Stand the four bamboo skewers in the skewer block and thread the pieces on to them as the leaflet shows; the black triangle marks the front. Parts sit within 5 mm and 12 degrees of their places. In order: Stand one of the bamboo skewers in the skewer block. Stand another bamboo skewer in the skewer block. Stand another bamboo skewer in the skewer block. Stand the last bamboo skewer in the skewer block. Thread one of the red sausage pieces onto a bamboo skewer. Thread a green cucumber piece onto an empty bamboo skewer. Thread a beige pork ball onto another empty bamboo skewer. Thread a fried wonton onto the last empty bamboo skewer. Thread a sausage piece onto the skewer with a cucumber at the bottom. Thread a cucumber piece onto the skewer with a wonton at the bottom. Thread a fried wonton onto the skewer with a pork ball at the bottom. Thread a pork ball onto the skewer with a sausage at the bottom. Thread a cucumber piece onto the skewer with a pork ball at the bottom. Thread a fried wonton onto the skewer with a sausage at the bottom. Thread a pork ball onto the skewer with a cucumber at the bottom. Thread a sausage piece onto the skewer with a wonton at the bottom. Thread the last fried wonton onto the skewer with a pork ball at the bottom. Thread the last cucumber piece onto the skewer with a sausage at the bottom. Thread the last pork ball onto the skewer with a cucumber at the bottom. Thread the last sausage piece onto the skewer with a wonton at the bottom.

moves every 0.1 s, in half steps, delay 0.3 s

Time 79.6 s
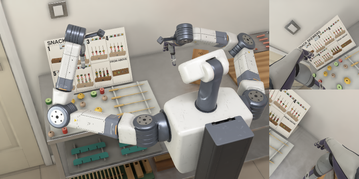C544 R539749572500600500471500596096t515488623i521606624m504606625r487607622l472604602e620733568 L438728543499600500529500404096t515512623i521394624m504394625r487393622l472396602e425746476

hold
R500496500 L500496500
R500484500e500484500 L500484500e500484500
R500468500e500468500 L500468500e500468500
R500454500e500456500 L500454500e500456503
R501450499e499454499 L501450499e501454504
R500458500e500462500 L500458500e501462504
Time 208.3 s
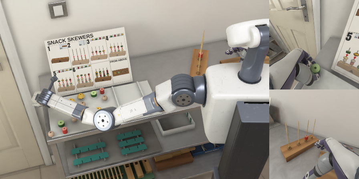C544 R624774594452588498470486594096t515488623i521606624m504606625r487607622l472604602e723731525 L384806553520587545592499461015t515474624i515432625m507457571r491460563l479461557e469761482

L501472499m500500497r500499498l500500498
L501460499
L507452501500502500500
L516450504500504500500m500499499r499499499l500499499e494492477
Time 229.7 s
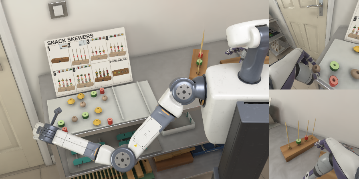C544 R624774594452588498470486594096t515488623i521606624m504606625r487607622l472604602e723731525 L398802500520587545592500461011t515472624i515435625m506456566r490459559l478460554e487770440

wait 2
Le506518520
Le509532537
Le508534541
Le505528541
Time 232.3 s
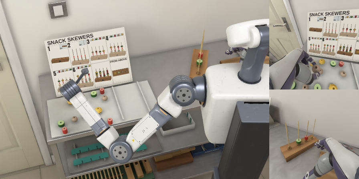C544 R624774594452588498470486594096t515488623i521606624m504606625r487607622l472604602e723731525 L432774538534587536573500432011t515472624i515435625m506456566r490459559l478460554e485776455

L571482553501516499500t499494498i501505499r500499500
L574484550501516499500
L576484549500514500500
L576484549500514500500
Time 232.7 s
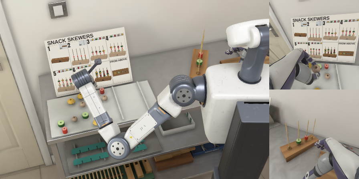C544 R624774594452588498470486594096t515488623i521606624m504606625r487607622l472604602e723731525 L448770550538587532564500424011t515472624i515435625m506456566r490459559l478460554e483775459

L574484550500516500500
L574482550501516499500
L576484551501516499500
L573486551500514500500e475478534
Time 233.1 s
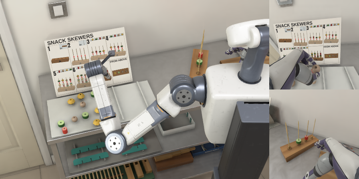C544 R624774594452588498470486594096t515488623i521606624m504606625r487607622l472604602e723731525 L464766560541587527555500417011t514472624i516435625m506456566r490458559l479460554e480774464

L573488551500514500500
L574488553501516499500
L574486553501516499500t501495499i500505499l500500499
L574484553500514500500
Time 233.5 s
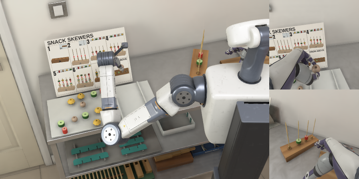C544 R624774594452588498470486594096t515488623i521606624m504606625r487607622l472604602e723731525 L480763571544587522545500411011t514472624i516435625m506456566r490458559l479460554e476771472

L576486551500514500500
L574486553501514499500
L571486553501514499500
L571486556501516499500e509488576
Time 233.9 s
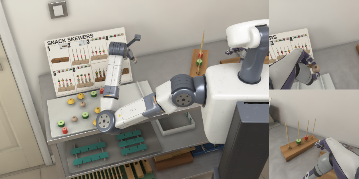C544 R624774594452588498470486594096t515488623i521606624m504606625r487607622l472604602e723731525 L497760583546587517535500406011t514472624i515435626m506456566r490458559l478460553e471764482

L571486558501516499500
L573486560501514499500
L573484560500514500500
L573482557500516500500
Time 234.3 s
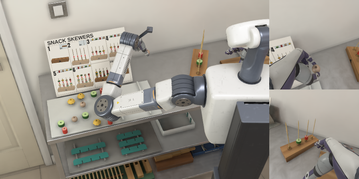C544 R624774594452588498470486594096t515488623i521606624m504606625r487607622l472604602e723731525 L513757594548587512524500403011t515472624i515435626m506456566r490458559l478460553e469759497

L570484554501516499500
L571486553501514499500
L570488554501514501500
L570490557501514501500
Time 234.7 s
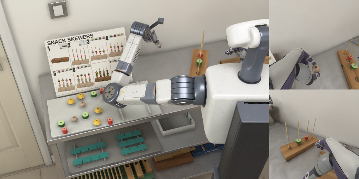C544 R624774594452588498470486594096t515488623i521606624m504606625r487607622l472604602e723731525 L528754607549587506513499401011t515472624i515435626m506456566r490458559l478460553e478759516

L574490556501514499500
L574492553501512499500
L576492551500512500500
L577494547500512500500
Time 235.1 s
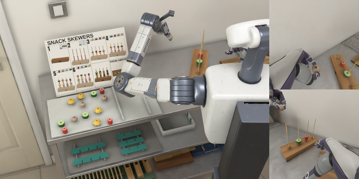C544 R624774594452588498470486594096t515488623i521606624m504606625r487607622l472604602e723731525 L544751618549587500501500400011t515472624i515435626m506456566r490458559l478460553e489758532

L577496547503512500500
L574498547503512500500
L571498544500510500500
L568500539500508500500
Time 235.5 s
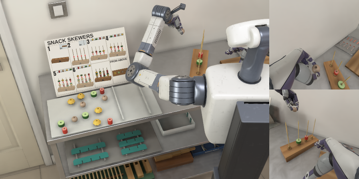C544 R624774594452588498470486594096t515488623i521606624m504606625r487607622l472604602e723731525 L560750629549587495491499400011t515472624i515435626m506456566r490458559l478460553e503754545

L560502533501508499500
L547504526503506500500
L534502519501504501500
L526502514500502500500
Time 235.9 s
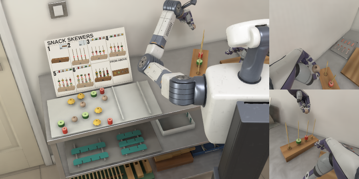C544 R624774594452588498470486594096t515488623i521606624m504606625r487607622l472604602e723731525 L576750639549587491483499401011t515472624i515435626m506456566r490458559l478460553e516749554

L516500507
hold
hold
hold
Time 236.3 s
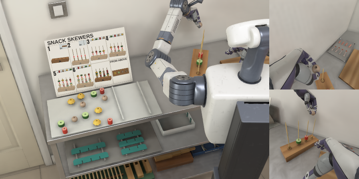C544 R624774594452588498470486594096t515488623i521606624m504606625r487607622l472604602e723731525 L584750643548587490479500402011t515472624i515435626m506456566r490458559l478460553e524746557

L504500499
L511500497
L517502494
L520502494
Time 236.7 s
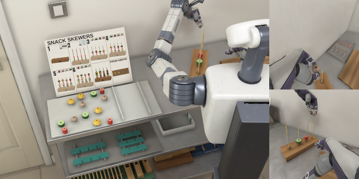C544 R624774594452588498470486594096t515488623i521606624m504606625r487607622l472604602e723731525 L585750644549587490479500402011t515472624i515435626m506456566r490458559l478460553e524745557

L520504494
L516504496
L510506498
L507506498
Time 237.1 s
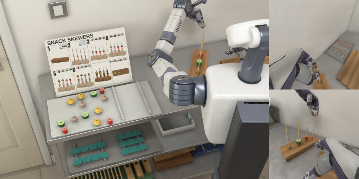C544 R624774594452588498470486594096t515488623i521606624m504606625r487607622l472604602e723731525 L589750643549587490479500402011t515472624i515435626m506456566r490458559l478460553e526746557

L503508500
L500508500
L499510499
L499514499t502495499
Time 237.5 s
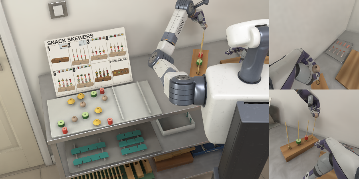C544 R624774594452588498470486594096t515488623i521606624m504606625r487607622l472604602e723731525 L591752642549587490479500402011t515472624i515435626m506456566r490458559l478460553e527747557

L500514500
L500514500
L500514500
L499514501
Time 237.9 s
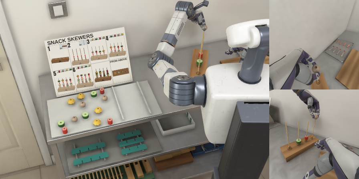C544 R624774594452588498470486594096t515488623i521606624m504606625r487607622l472604602e723731525 L591754642549587490479500402011t515472624i515435626m506456566r490458559l478460553e527748557

L499514501
L500512500
L500512500t499495499
L500512500
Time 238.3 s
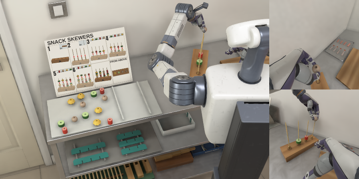C544 R624774594452588498470486594096t515488623i521606624m504606625r487607622l472604602e723731525 L591757642549587490479500402011t516472624i515435626m506456566r490458559l478460553e527750556

hold
hold
L500500500
hold
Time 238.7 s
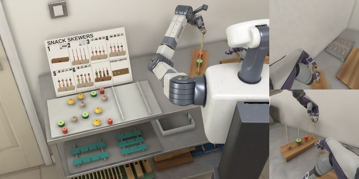C544 R624774594452588498470486594096t515488623i521606624m504606625r487607622l472604602e723731525 L591760642549587490479500402011t515472624i515435626m506456566r490458559l478460553e527751556

hold
hold
L500506500
L500514500
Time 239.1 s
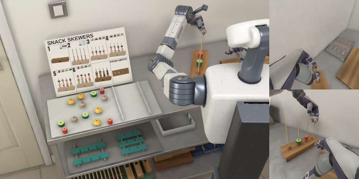C544 R624774594452588498470486594096t515488623i521606624m504606625r487607622l472604602e723731525 L591760642549587490479500402011t515472624i515435626m506456566r490458559l478460553e527751556

L500524500
L500530500
L500538500
L500542500
L501544501
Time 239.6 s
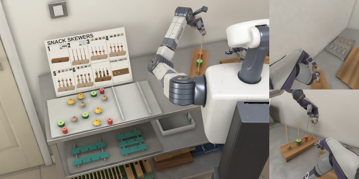C544 R624774594452588498470486594096t515488623i521606624m504606625r487607622l472604602e723731525 L591763642549587490479500402011t515472624i515435626m506456566r490458559l478460553e527753555

L503544500
L501544499
L500544500
L500544500
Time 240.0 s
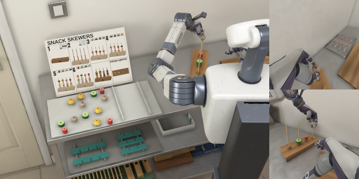C544 R624774594452588498470486594096t515488623i521606624m504606625r487607622l472604602e723731525 L591772642549587490479500402011t515472624i515435626m506456566r490458559l478460553e527757553

L500542500
L500540500
L501534499
L501526499
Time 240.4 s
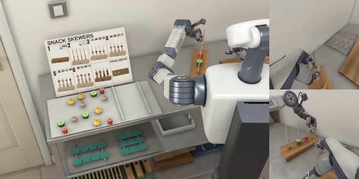C544 R624774594452588498470486594096t515488623i521606624m504606625r487607622l472604602e723731525 L591781642549587490479500402011t515472624i515435626m506456566r490458559l478460553e527761551

L500518500
L500508500
hold
hold
